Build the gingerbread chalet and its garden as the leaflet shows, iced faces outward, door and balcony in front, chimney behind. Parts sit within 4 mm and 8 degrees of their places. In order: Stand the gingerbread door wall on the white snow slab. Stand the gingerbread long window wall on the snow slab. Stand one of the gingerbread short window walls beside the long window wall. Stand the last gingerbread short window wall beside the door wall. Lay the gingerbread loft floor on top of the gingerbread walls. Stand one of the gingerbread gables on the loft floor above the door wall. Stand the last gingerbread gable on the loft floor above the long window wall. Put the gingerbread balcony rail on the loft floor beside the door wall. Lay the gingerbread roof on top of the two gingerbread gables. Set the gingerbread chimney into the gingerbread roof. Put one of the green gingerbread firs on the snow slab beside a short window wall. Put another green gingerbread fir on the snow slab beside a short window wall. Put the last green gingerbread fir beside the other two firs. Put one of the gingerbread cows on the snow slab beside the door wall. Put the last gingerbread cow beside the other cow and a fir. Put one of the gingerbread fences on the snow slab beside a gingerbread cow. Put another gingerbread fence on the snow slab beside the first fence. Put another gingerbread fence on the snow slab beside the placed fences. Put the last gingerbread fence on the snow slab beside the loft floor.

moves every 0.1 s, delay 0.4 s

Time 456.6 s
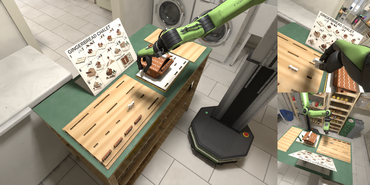C552 R501648407491599490421499562003t515536625i525554626m506556625r490542556e578620451

Rt503511497i498493497r500501500 B489500500
B478500500
B466500500
B456500500
R503498503 B447500500
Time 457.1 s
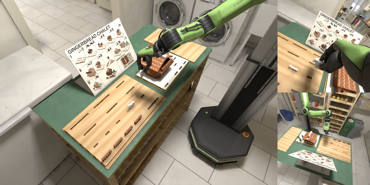C552 R502648408491599491421499562003t515536625i525554626m506556625r490542556e578620452

B440500500
B436500500
B434500500
B433500500
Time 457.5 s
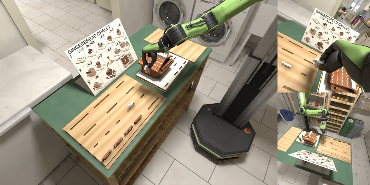C552 R510649418491599491421499562004t515536625i524554626m506556625r490543556e586620462

B435500500
B440500500
B447500500
B455500500
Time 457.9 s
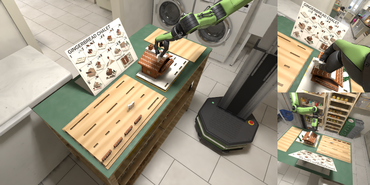C552 R526648439491599490421499562004t515536625i524554626m506556625r490543556e603620483

B465500500
B477500500
B489500500
hold
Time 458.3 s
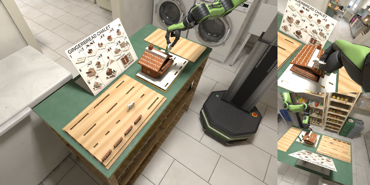C552 R543648460490599490421498562004t515536625i524554626m506556625r490543556e619620504

hold
hold
hold
hold
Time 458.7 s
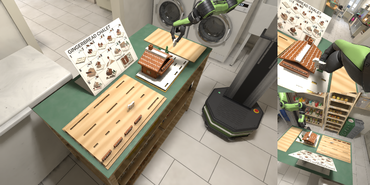C552 R550648469490599490421498562004t515536625i524554626m506556625r490543556e626620512

hold
R500500499
hold
hold
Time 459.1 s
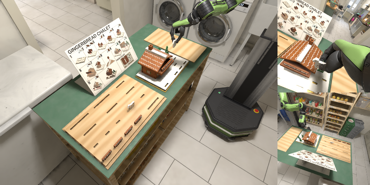C552 R549649468491599491421499562004t515536625i524554626m506556625r490543556e626620512

R502501502501500499500
R503504503
R504507504502499498500
R506509506503499497500
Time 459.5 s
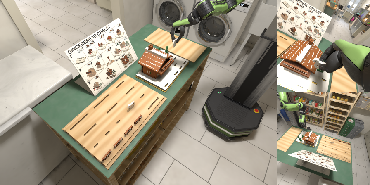C552 R549648468491599490421499562004t515536625i524554626m506556625r490543556e626620512

R508512508504500496500
R509514509503500497500
R510515508502500498500
R511515507501501499500
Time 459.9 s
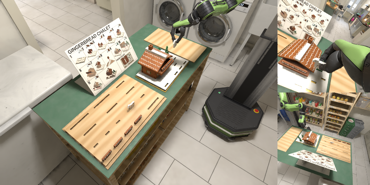C552 R550650469492599492421499561004t515536625i524554626m506556625r490543556e626620512

R510516505498502501500
R508516503496503503500
R506512501495503504500
R504507500496502503500
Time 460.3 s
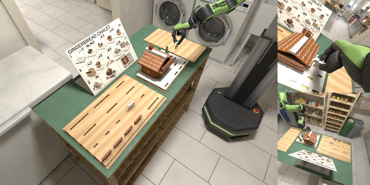C552 R554656473497600497421499561004t515536625i524554626m506556625r490543556e628622515

R503505500497502502500
R502504499497501502500
hold
hold
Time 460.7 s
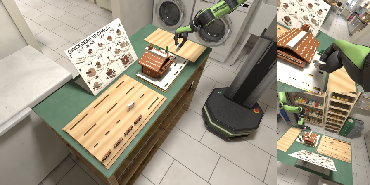C552 R557662474493599493423499564004t515536625i524554626m506556625r490543556e632625519

hold
R500501500
R500507500e500507500
R501516500e500515500
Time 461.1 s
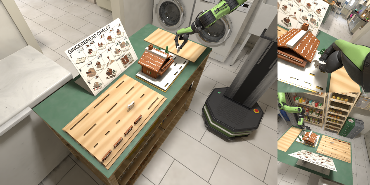C552 R558664474490599489424500565004t515536625i524554626m506556625r490543556e634625521

R501523500e501521500
R500526500e501522500
R500524500e500522499
R500521499e500521500
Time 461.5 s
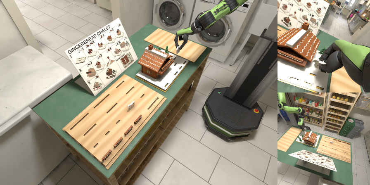C552 R558666474490599489424500565004t515536625i524554626m506556625r490543556e634626521

R500520499e500521500
R500521500e500521500
R500521500e500521500
R500520500e500521500
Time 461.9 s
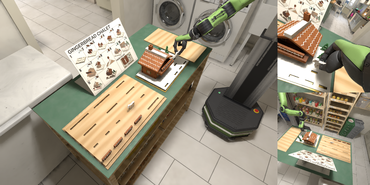C552 R558677474491599489424500565004t515536625i524554626m506556625r490543556e634636521

R500515499e499520500
R501507499e499513500
hold
hold
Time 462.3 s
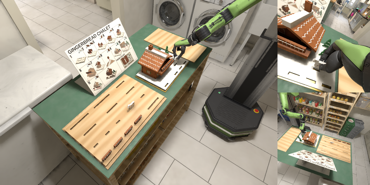C552 R558686474490599489424500565004t515536625i524554626m506556625r490543556e634645521

R500500501
hold
hold
R500501500
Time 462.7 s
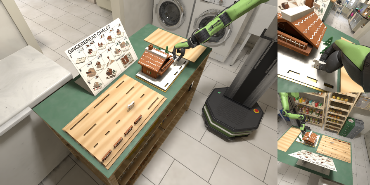C552 R558689474490599489424500565004t515536625i524554626m506556625r490543556e634650521

R500501500
R500501500
R500502500
hold
R500501500
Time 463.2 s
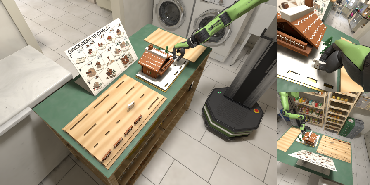C552 R558689474490599489424500565004t515536625i524554626m506556625r490543556e634650521

hold
hold
hold
hold
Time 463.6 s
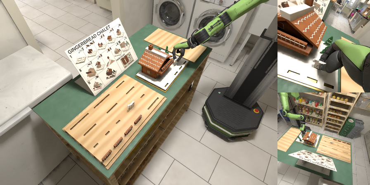C552 R558690474490599489424500565004t515536625i524554626m506556625r490543556e634650521

R500501500
R500502500
R500503500e499504498
R500503500e499505498
R500503499e499505499
R500503500500500500500e499504499
R500504500e500505499
R500505500e500505499
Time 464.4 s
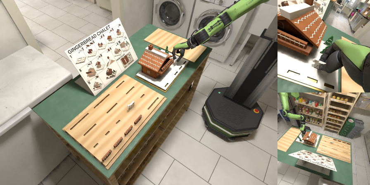C552 R558691474490599489424500565004t515536625i524554626m506556625r490543556e634651520

R500505500e500505499
R500504500e500504499
R500503500e500504499
R501503500e500503499
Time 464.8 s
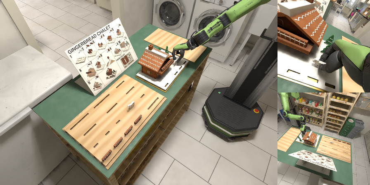C552 R558692474490599489424500565004t515536625i524554626m506556625r490543556e634653520

Re500502499
R500500500
hold
hold
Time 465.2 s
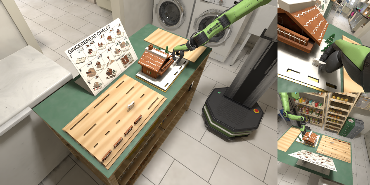C552 R558694474490599489424500565004t515536625i524554626m506556625r490543556e634655520

hold
hold
Rt501506498i499496499m500498499
Rt500501500i500499500m500499500
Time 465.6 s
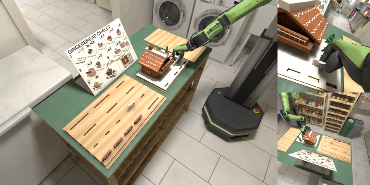C552 R558694474490599489424500565004t515536625i524554626m506556625r490543556e634655520

Rt500499500i500501500m500501500
Rt500497500i500503500m500503500
Rt500496500i500505500m500504500
Rt500494500i500510500m500507500r500499502
Rt500491500i499513500m500510500r500499505
Ri499510499r500499505
Rt500496499m500505500r500499505
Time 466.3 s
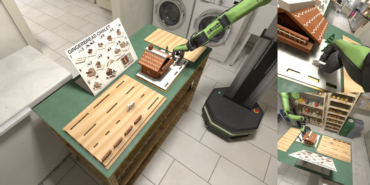C552 R558694474490599489424500565007t515534625i525555626m506557625r490543556e634655520

Rr500499505
Rr500499504
Rr500499503
hold
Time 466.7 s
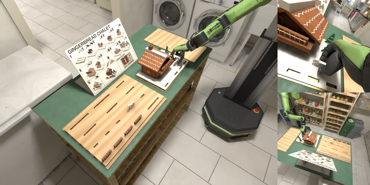C552 R558694474490599489424500565027t515525625i524568626m506567625r490542560e634655520

Ri500499500
hold
hold
R500498500
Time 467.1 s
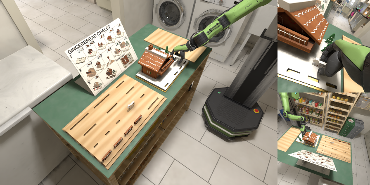C552 R558694474490599489424500565029t515525624i524569625m506569625r490540566e634655520

R500494500e500494500
R500488500e500487500
R500482500e500481500
R501477500e500479500
R500473500e499477500
R500473500e499477500
R500475500e499477500
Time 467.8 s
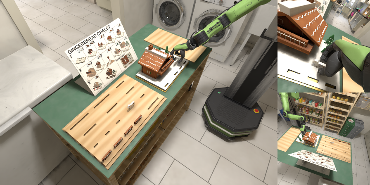C552 R558691474490599489424500565029t515525624i524568625m506569625r490540566e634652520

R500476501e500477500
R500477501e500478500
R500477500e500478500
R501477500e500478500
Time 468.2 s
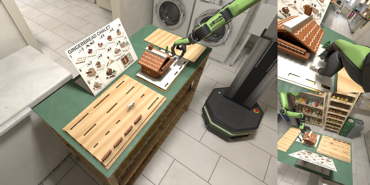C552 R558681474490599489424500566029t515525624i524568625m506569625r490540566e633642520

R500477500e500478500
R500477500e500478500
R500478500e500478500
R500478500e500478500
